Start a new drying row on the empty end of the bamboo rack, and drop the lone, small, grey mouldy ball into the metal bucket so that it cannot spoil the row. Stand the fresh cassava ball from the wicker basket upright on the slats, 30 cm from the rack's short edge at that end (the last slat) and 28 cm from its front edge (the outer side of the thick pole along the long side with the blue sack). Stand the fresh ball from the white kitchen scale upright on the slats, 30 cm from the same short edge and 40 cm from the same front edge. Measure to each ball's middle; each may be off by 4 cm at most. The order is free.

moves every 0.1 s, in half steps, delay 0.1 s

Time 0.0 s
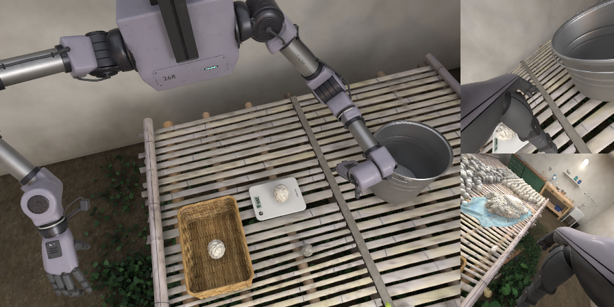C553 R382701315500600500520500402096t515488623i526605624m505606625r484606622l460602603e331602386 L581768405508600494510493401096t515512623i526395624m505394625r484394622l460398603e560695455

hold
B500500502
B498501508
B497502517
B495504526
B493505534
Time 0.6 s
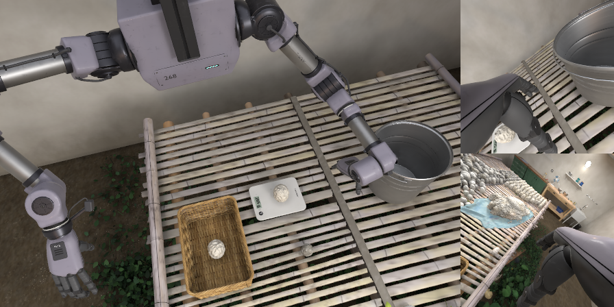C553 R387701314500600500523500403096t515488623i526605624m505606625r484606622l460602603e333602383 L583768410508600494513493401096t515512623i526395624m505394625r484394622l460398603e560695458

B491505541
B490506548
B489507556
B488508563
B487508568
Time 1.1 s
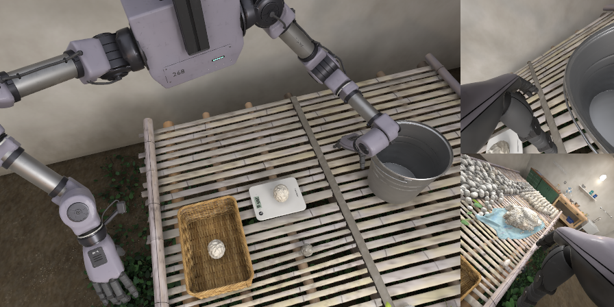C553 R414701311500600500540500408096t515488623i526605624m505606625r484606622l460602603e347602371 L591768439509600496530493405096t515512623i526395624m505394625r484394622l460398603e560695480

B486509572
B484510577
B484510579
B483510584
B483510584
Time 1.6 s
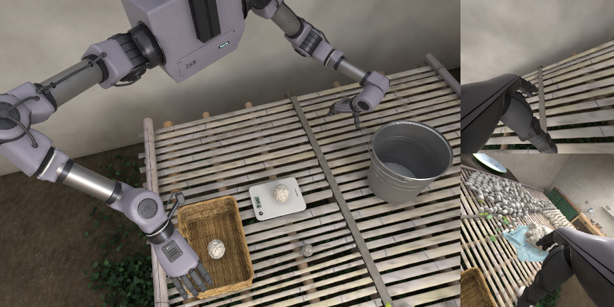C553 R457701315500600500564500423096t515488623i526605624m505606625r484606622l460602603e377602354 L592768487509600498555493417096t515512623i526395624m505394625r484394622l460398603e552695517

B482510586
B483510584
B483510584
B483510583
B484510579
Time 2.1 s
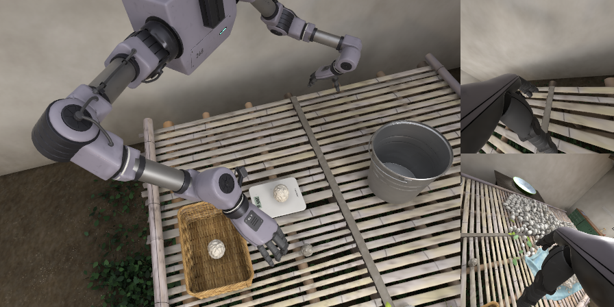C553 R503701333500600500584500446096t515488623i526605624m505606625r484606622l460602603e414602346 L578767539510600501578493438096t515512623i526395624m505394625r484394622l460398603e530695555

B485509575
B486508570
B487508565
B488508560
B490507553
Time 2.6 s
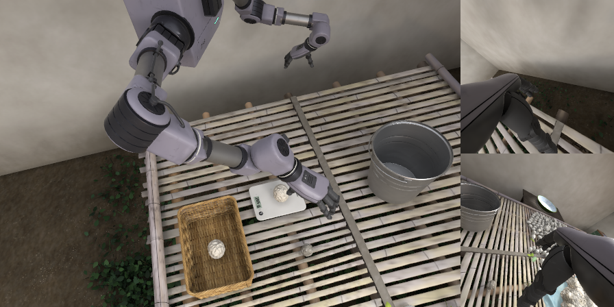C553 R535701360500600500595500470096t515488623i526605624m505606625r484606622l460602603e447602349 L553768578509600504592493461096t515512623i526395624m505394625r484394622l460398603e502695581

B491506546
B492505539
B494504531
B496503523
B498502514
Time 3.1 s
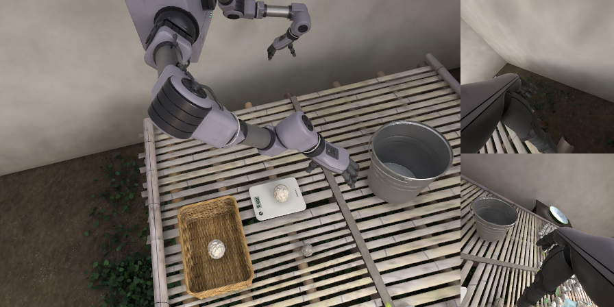C553 R550701378500600500599500485096t515488623i526605624m505606625r484606622l460602603e466602355 L535768597508600505597493475096t515512623i526395624m505394625r484394622l460398603e482695593

hold
hold
hold
R500504500 L500504500
R500514500e500512500 L500512500e500512500
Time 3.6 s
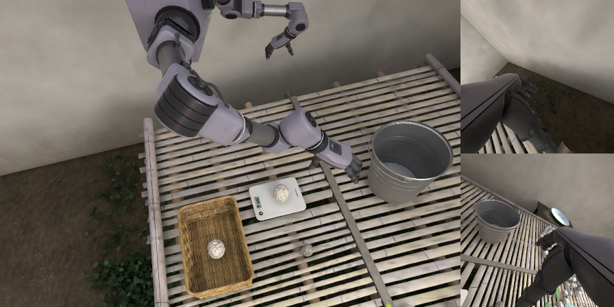C553 R551701380500600500599500486096t515488623i526605624m505606625r484606622l460602603e468602356 L534768598508600505597493477096t515512623i526395624m505394625r484394622l460398603e480695595

R500526500e500528500 L500526500e499528503
R500540500e500540500 L500540500e500540500
R500550500e507542502 L500550500e501544497
R500550500e507542502 L500550500e501544496
R500546500e504542501 L500546500e500542500
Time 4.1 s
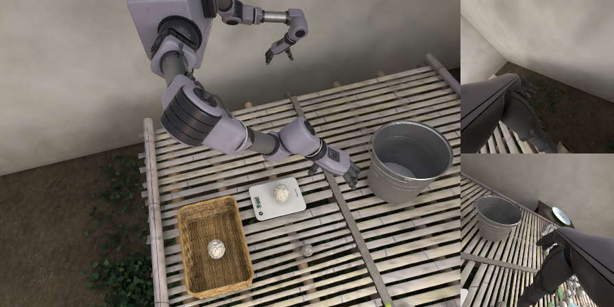C553 R551711380500600500599500486096t515488623i526605624m505606625r484606622l460602603e469609356 L534777598508600505597493477096t515512623i526395624m505394625r484394622l460398603e480702594

R500542500e500542500 L500540500e501542502
R500540500e500542500 L500540500e499542503
R500544500e502542499 L500544500e500542500
R500538500e500540500 L500538500e501540502
R500538500e500540500 L500538500e501540502
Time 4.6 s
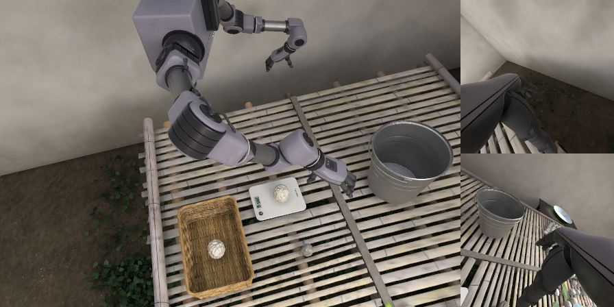C553 R551722380500600500599500486096t515488623i526605624m505606625r484606622l460602603e470621356 L534789598508600505597493477096t515512623i526395624m505394625r484394622l460398603e480713594

R500540500e500540500 L500540500e499540503
R500542500e500540500 L500542500e500540500
R500540500e500540500 L500540500e501542502
R500532500e493540498 L500532500e498540505
R500518500e491530499 L500518500e496528508
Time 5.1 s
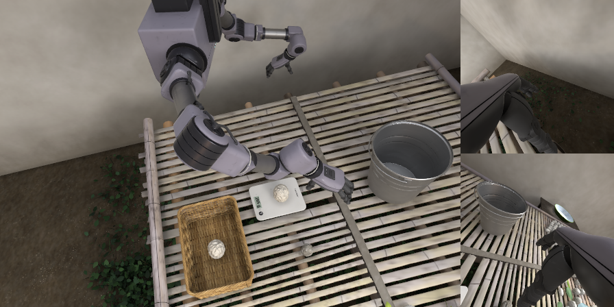C553 R551733380500600500599500486096t515488623i526605624m505606625r484606622l460602603e470631356 L534799598508600505597493477096t515512623i526395624m505394625r484394622l460398603e480724594

R500506500
hold
L500502500
hold
hold
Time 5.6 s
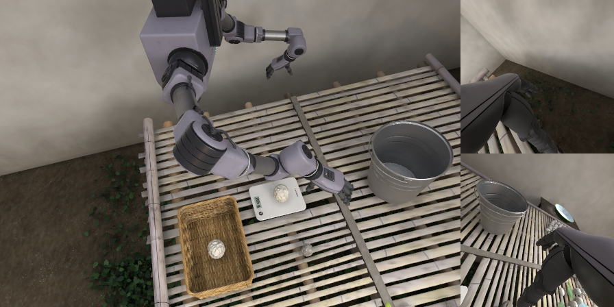C553 R551734380500600500599500486096t515488623i526605624m505606625r484606622l460602603e468635356 L534800598508600505597493477096t515512623i526395624m505394625r484394622l460398603e480728595

hold
R499502496
R497502491497498499500
R497504484497494497500
R494506477495492498500
R489508470494490496500
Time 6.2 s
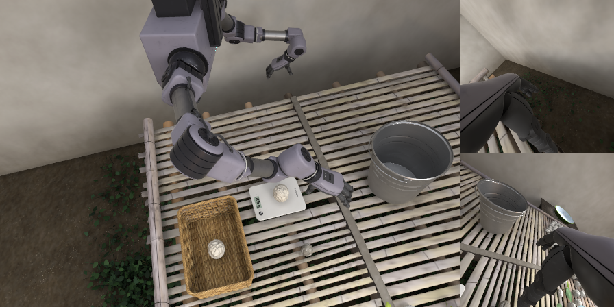C553 R551735378501600498599499489096t515488623i526605624m505606625r484606622l460602603e466637354 L534801598508600505597493477096t515512623i526395624m505394625r484394622l460398603e480728595

R487510464492488494500
R484516459491488493500
R480520454489486493500
R475524454487484492500
R473530452484484491500
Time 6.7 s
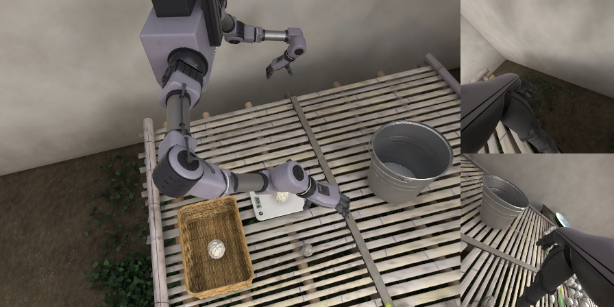C553 R547738367507599490600493501096t515488623i526605624m505606625r484606622l460602603e453649350 L534801598508600505597493477096t515512623i526395624m505394625r484394622l460398603e480728595

R471538453482484491500
R468544456482482491500
R462552458480482492500e422604519
R458558466478482491500e421614530
R462564475478482491500e431610539
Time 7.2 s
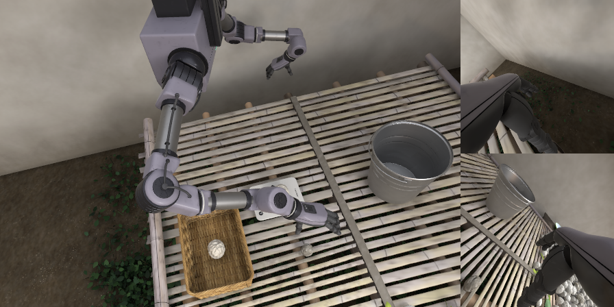C553 R539750354518595476597486519096t515488623i526605624m505606625r484606622l460602603e435671351 L534801598508600505597493477096t515512623i526395624m505394625r484394622l460398603e480728595

R462568483476482492500e439608549
R461576492476484493500
R463576504476484493500
R469576513475484494500
R472576523475484496500
